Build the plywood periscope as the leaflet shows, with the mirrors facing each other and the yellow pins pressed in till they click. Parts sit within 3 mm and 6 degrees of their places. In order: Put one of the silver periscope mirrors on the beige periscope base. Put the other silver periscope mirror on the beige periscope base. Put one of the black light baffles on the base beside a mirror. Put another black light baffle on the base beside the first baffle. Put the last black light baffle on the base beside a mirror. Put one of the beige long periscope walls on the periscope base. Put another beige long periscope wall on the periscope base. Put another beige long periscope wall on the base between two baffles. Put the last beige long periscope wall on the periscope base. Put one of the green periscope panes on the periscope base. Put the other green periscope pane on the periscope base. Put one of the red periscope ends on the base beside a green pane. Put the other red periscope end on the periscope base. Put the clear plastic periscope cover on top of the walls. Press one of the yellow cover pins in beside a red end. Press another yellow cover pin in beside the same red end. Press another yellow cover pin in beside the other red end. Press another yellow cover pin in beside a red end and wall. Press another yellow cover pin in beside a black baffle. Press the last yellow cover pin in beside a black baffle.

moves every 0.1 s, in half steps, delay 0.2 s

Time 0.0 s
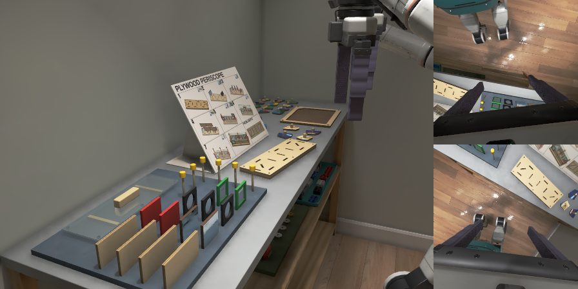C519 R593552503500600500511500599128e614519567 L563552436500600500489500401128e584517371

hold
B502500496
B506500487
B512500474
B518499461
R499500503 L499502503 B523499449
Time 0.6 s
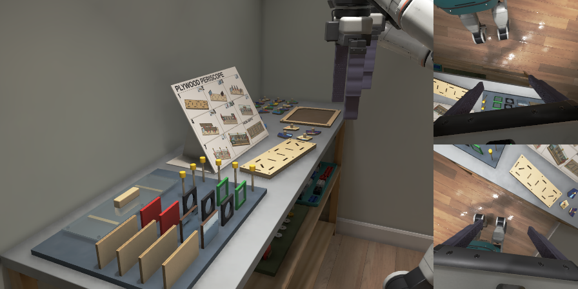C519 R593552505499600500513500599128e614519568 L561552439500600500487500401128e581517373

B527499440
R501500502 L499500503 B530498433
B532498428
B533498425
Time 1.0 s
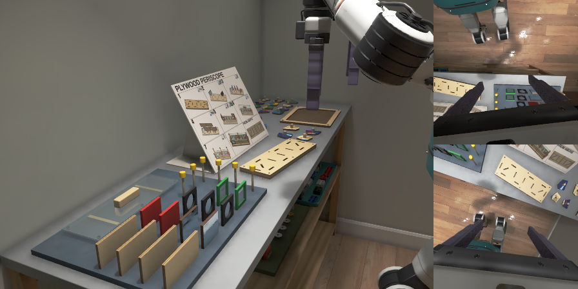C519 R592552517499600500527500596128e622519577 L552552456500600500473500404128e561517389

B534497425
B533497428
B530498433
B526499439
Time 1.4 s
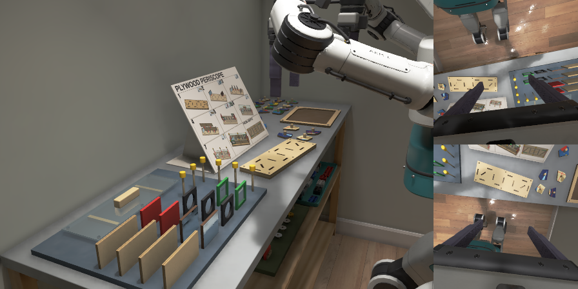C519 R594552539499600500550500587128e637519588 L540552490500600500450500413128e536517418

B523499448
B518499460
B512499472
R499500497 B506500485
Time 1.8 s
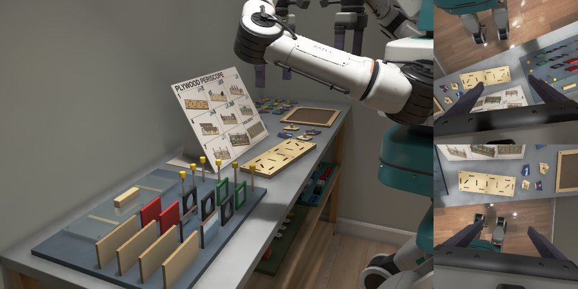C519 R599552554499600500564500577128e651519594 L537552515500600500436500423128e520517447

L501498496 B501500491
B496500484
B492501467
L503500502 B488501450
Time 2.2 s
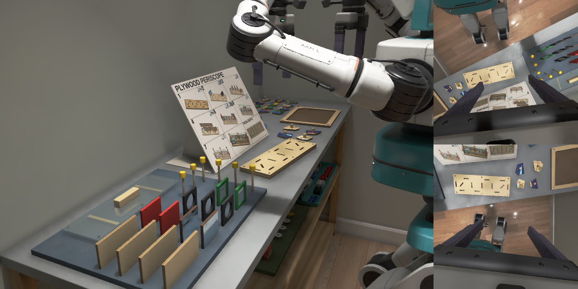C519 R601552557500600500568500574128e656519596 L538552520500600500432500426128e516517456

L503500502 B486501440
R502500501 B485501436
R502500501 B486501437
B487500444
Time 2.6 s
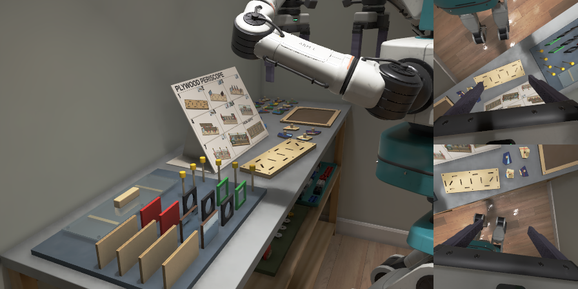C519 R617552557500600500577500564128e676519588 L549552530500600500423500436128e518517469

B490500457
R498500499 B494500474
hold
R496500501 L496502499
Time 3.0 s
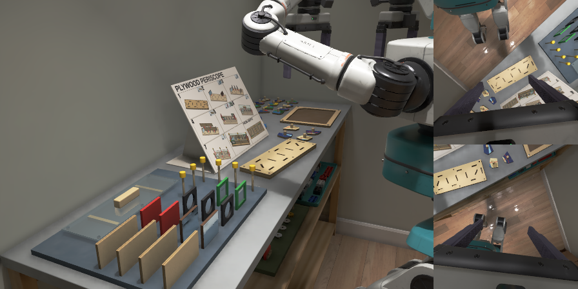C519 R636552555499600500587500550128e700519576 L564552539500600500413500450128e524517485

hold
hold
hold
E504500
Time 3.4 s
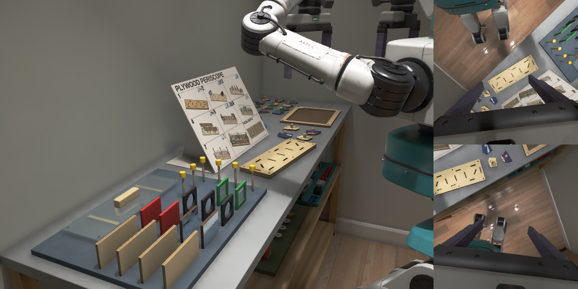C519 R637552555500600500587500549128e701519574 L565552540500600500413500451128e524517486

E521498
E550496
E584494
E614492
E634490
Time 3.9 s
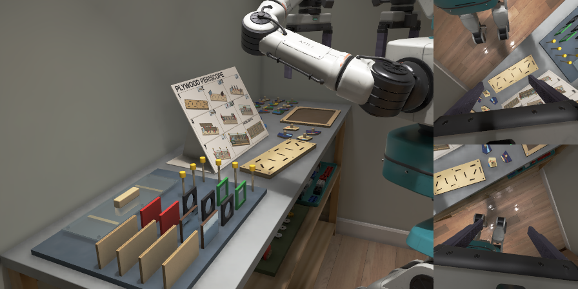C519 R637552555500600500587500549128e701519574 L565552540500600500413500451128e524517486

E640489
E633490
E612492
E580494
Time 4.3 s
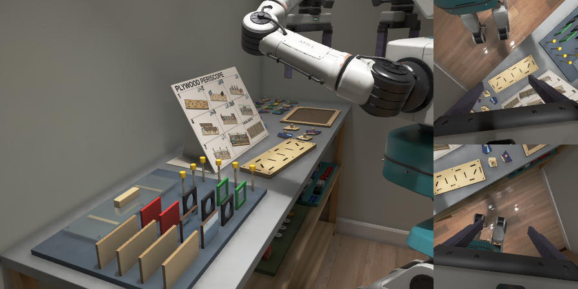C519 R637552555500600500587500549128e701519574 L565552540500600500413500451128e524517486

hold
hold
hold
hold
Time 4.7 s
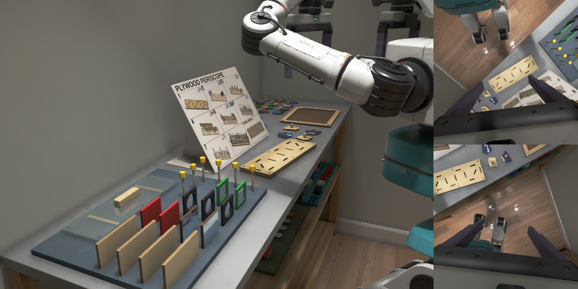C519 R637552555500600500587500549128e701519574 L565552540500600500413500451128e524517486

hold
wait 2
L489506482500490500496e487494477
L477512465500480500489e473488451
L466516447500472500500e467482430
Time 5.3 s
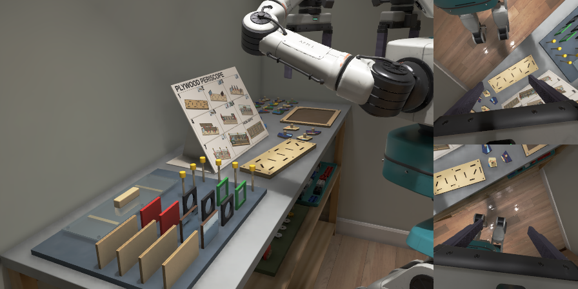C519 R637552555500600500587500549128e701519574 L565552540500600500413500451128e524517486

L461522436500466500483e465482414
L457524431500462500500e468482405
L455522432499460498493e472496410
L457522431499462498500e472516419
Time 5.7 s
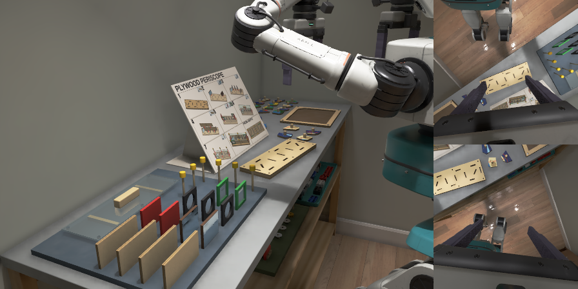C519 R637552555500600500587500549128e701519574 L559556529500600500424500435110e518514472

L457524431498462501493e475524422
L455524430498462501500
L455524430498462501493
L455524430498462501500
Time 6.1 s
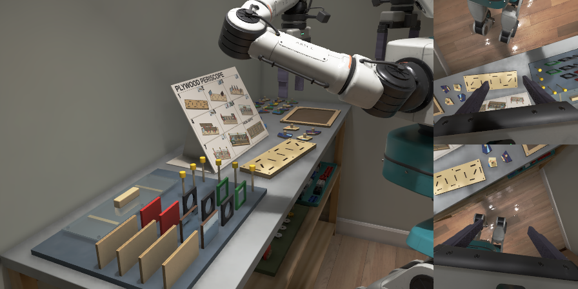C519 R637552555500600500587500549128e701519574 L549561514500600501447500415096e512516453

L457524431498462501493
L457524431500462500500
L455522432500462500493
L455522432498462501500
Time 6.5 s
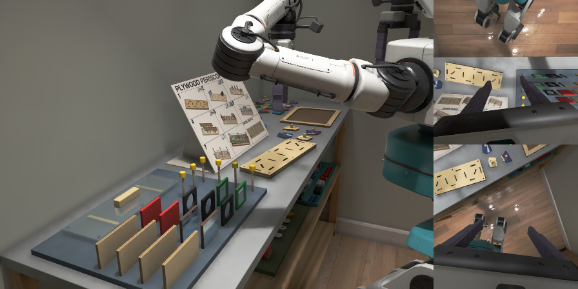C519 R637552555500600500587500549128e701519574 L539566499500600500473500404082e509524435

L458522433498462501493
L468518449498472501500
L477512465498480501500
L481510472498484501500
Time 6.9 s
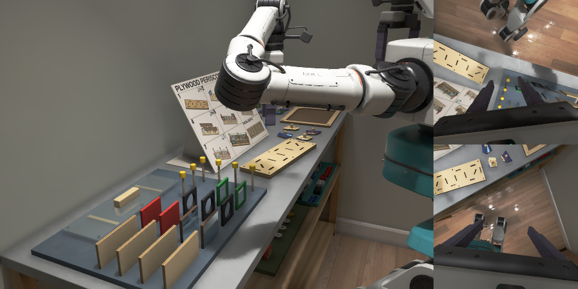C519 R637552555500600500587500549128e701519574 L530571484500600501502501400068e511534418

L484510473500486500500
L484510473500486500493
L484510473500486500500
L481510472498486501500e513512473
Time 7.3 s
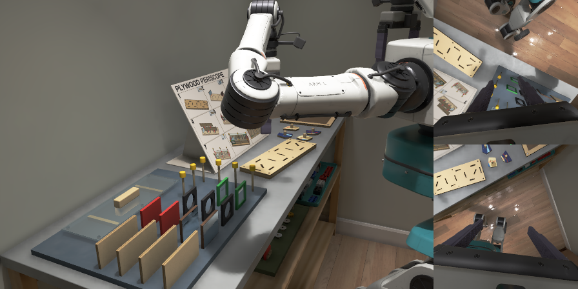C519 R637552555500600500587500549128e701519574 L525574477500600501516501401068e513540410

Re502496499 L481508472498484501500e516502470
L484508473500484500500e518502470
L481510470500484500493e520508467
L471514458500476500500e529510456
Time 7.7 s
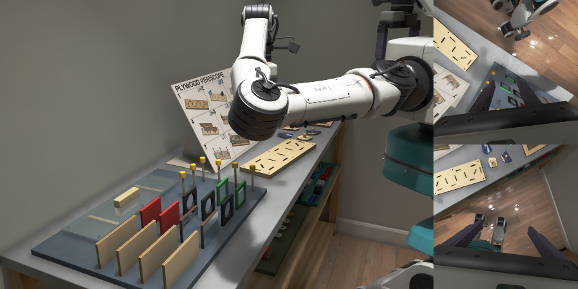C519 R637552555500600500587500549128e701518574 L522576471500600500526500404061e516542404

Re499498498 L462520442500468500493e543504442
L457524431500462500500e555494430
Re500502500 L457524429498462501493e562478434
L457524431499462502500e564462442
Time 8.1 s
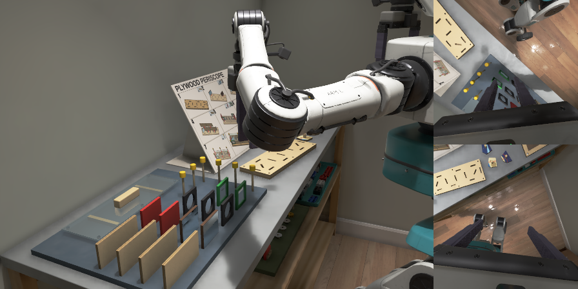C519 R637552555500600500587500549128e701518574 L516579462501600500544500410047e523544394

L457524431501462502493e567452449
L455522432501462502500e563448459
L455522432500462500494e549458473
L458524435500464500500
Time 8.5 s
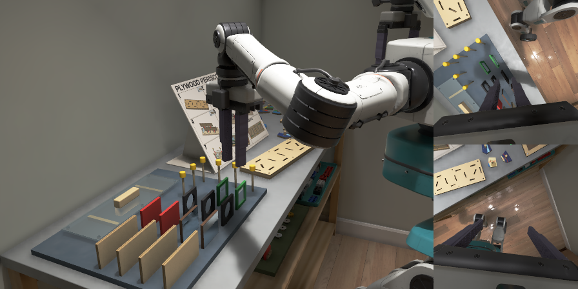C519 R637552555500600500587500549128e701518574 L506585447500600500568500426033e537536381

L461526438499466502497
L471534450499472502500
L480542466500482500500
L489538482500490500500
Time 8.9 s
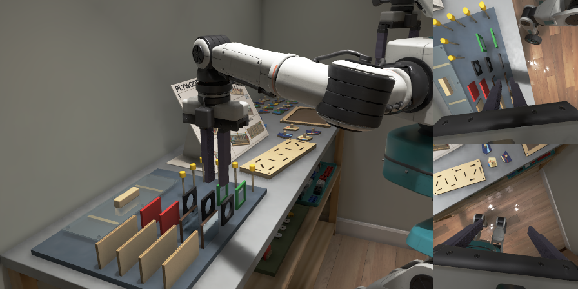C519 R637552555500600500587500549128e701518574 L497590432500600500585500448024e546530376

L496528493
L499514498
L500504500
hold
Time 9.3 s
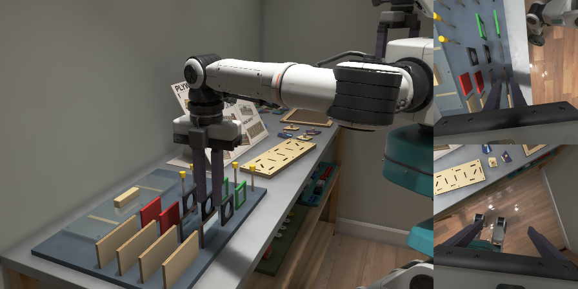C519 R637552555500600500587500549128e701518574 L494598428501600500590500456024e548530375

hold
hold
L498516499
L497532497500498500500
L499542496
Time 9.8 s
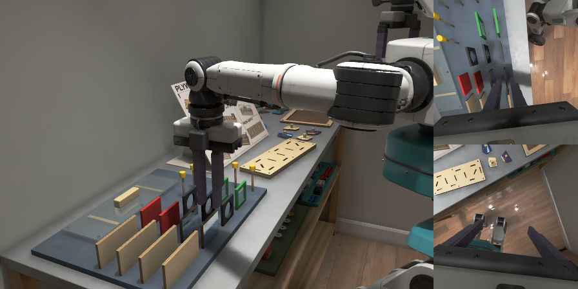C519 R637552555500600500587500549128e701518574 L494598427500600500590500456024e548530375

L499544496e499510498
L499540498
L500532500
L502518499
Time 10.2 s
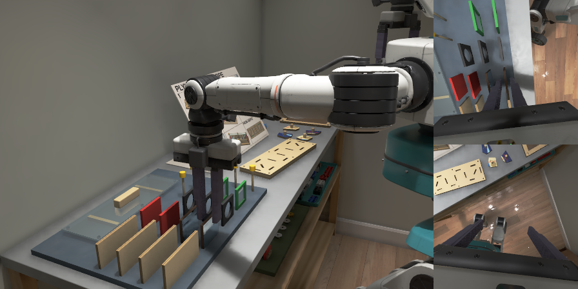C519 R637552555500600500587500549128e701518574 L493608427500600500590500457024e547531375

hold
hold
L500500500500500500476
hold
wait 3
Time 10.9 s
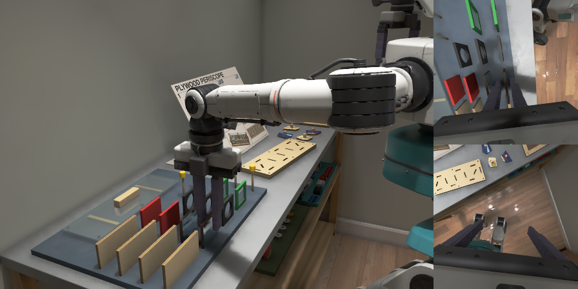C519 R637552555500600500587500549128e701518574 L494611427500600500590500457024e547532375

hold
hold
hold
L500476500
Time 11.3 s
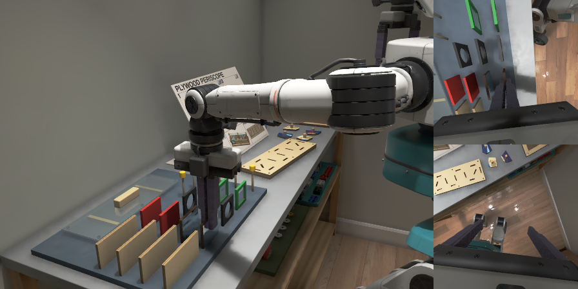C519 R637552555500600500587500549128e701518574 L494611427500600500590500457005e547532375

L500448500
L500428500
L499418502e502496499
L497416518500498500500e486498508
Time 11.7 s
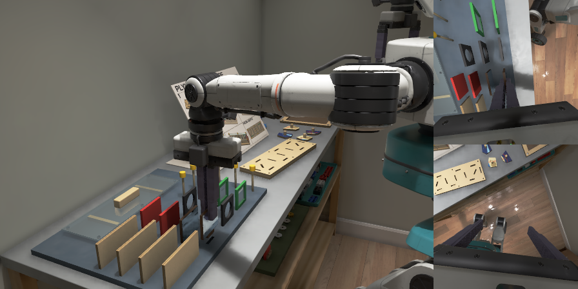C519 R637552555500600500587500549128e701518574 L494606427500600500590500457005e548531375

L495426539500494500500e468500518
L493454569500490500500
L490482595500486500500
L492496609499484498500
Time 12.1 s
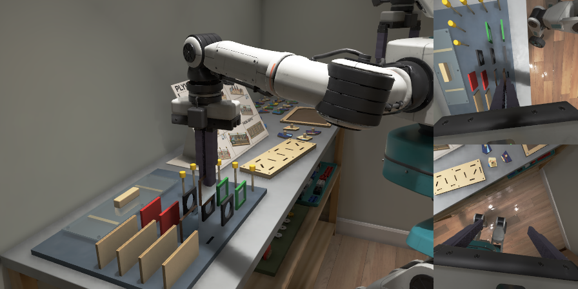C519 R637552555500600500587500549128e701518574 L493587432499600500591501459005e545530377

L495500612500484500500
L501500610501484502500
L509500610502484501500
L517500610502484499500
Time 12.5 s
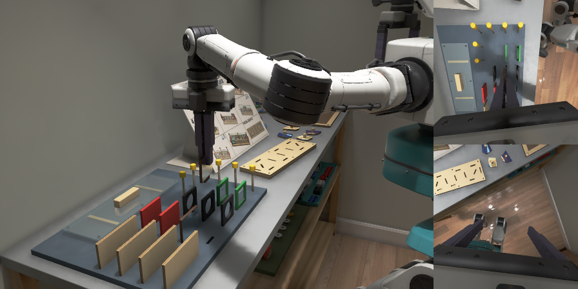C519 R637552555500600500587500549128e701518574 L492586453500600499595500469005e529532389

L525500607500482500500
L532500603500482500500
L540500601502482501500
L547500599502482501500
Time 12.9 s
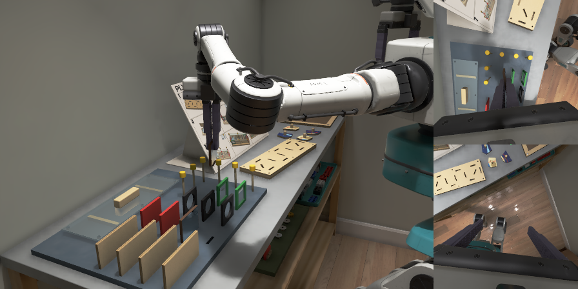C519 R637552555500600501587500549128e701518574 L495586476500600500598500481005e515541408

L557500596500484500500e476522597
L564500590500484500500e483502586
L568500584502484499500e490488580
L575500580502484499500e495480574
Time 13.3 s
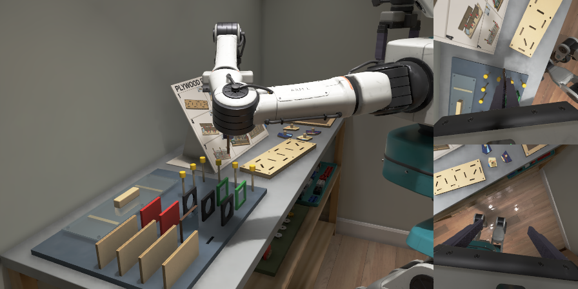C519 R637552555500600500587500549128e701518574 L507586501500600500600500496005e507548429

Re502496499 L579500577502484499500e498470573
Re501498498 L574508570502486499500e503466568
Re496508501 L567518560501486498500e507482560
L545534539501490498500
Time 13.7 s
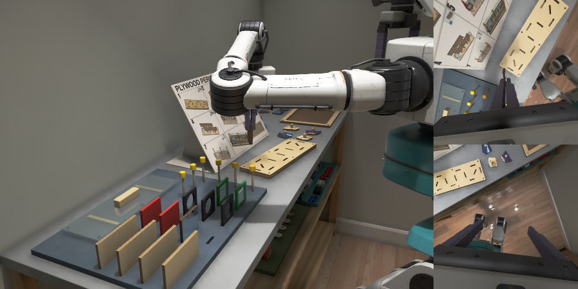C519 R637552555500600500587500549128e701518574 L521586516499600500600501507005e506543447

L522552519
L508558506
L502552501
L498540501
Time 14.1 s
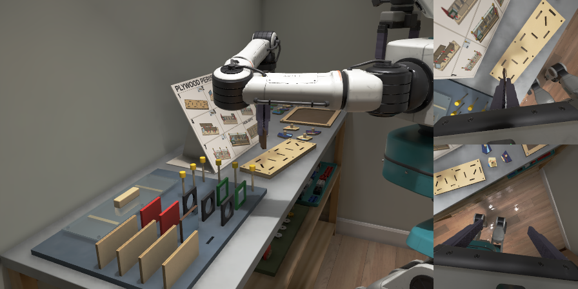C519 R637552555500600500587500549128e701519574 L532595525500600500599500514005e507543456

L498526499
L500512500
hold
hold
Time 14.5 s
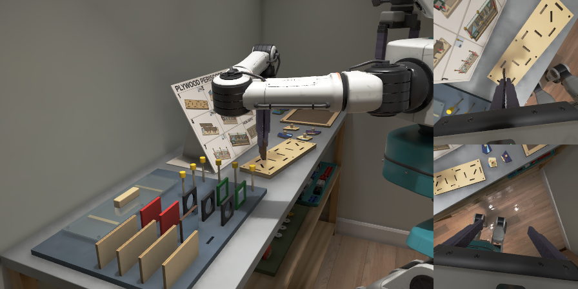C519 R637552555500600500587500549128e701519574 L532602525500600500599500514005e507546455

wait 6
L498510501
L498520501498500501500
L498522499
L500518500
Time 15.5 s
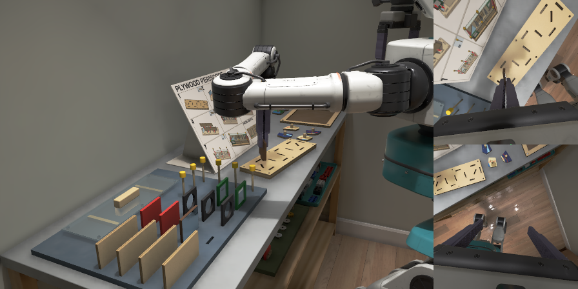C519 R637552555500600500587500549128e701519574 L532603525500600500599500513005e507547455

L500518500
L500518500
L500516500
L500514500
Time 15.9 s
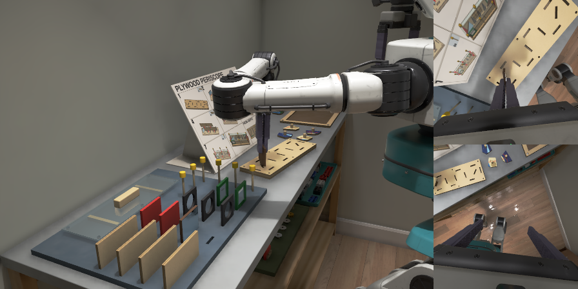C519 R637552555500600500587500549128e701519574 L532607525500600500599500513005e507549455

hold
L500504500
hold
hold
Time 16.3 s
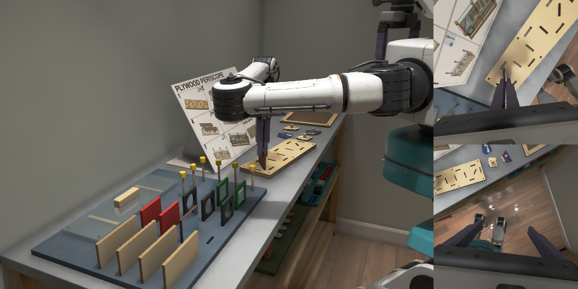C519 R637552555500600500587500549128e701519574 L532610525500600500599500514005e507550455

L500502500500500500514
L500502500500500500508
hold
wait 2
L500500500
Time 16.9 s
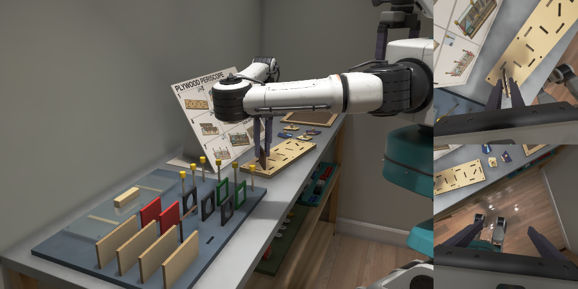C519 R637552555500600500587500549128e701519574 L532610525500600500599500514019e507550455

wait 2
L500480500
L499456498
L498438494
L491432484500502500504
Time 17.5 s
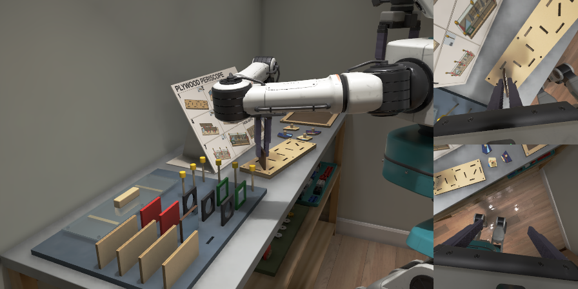C519 R637552555500600500587500549128e701519574 L532610525500600500599500513013e507549455

L477448457500508500500
L462472428498514501500
L453490411498516499500
L450498406499516498500
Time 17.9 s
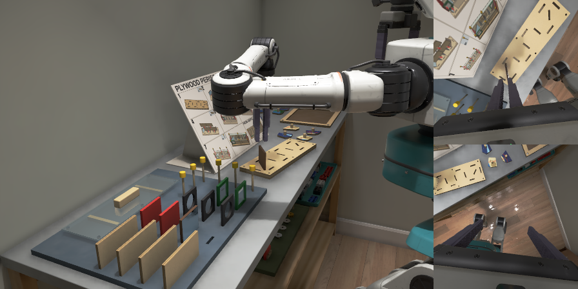C519 R637552555500600500587500549128e701519574 L529596521500600500599500511013e506545451

L450500406500516500500
L452500406498518501500
L452500408498518501500
L450500408498516501505
